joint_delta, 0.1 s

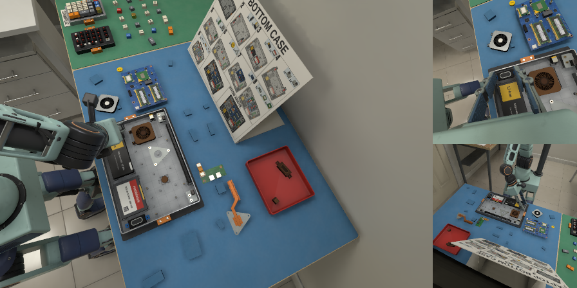R joints 10 8 -2 139 46 48 47, 335 87 33, 3 54 -84, 100 -8 -1, 49. Torso joints 229. Camera 451 -280 632, 24 30 -92, 89 -45 8

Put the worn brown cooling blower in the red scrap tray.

R499495500499496504506509
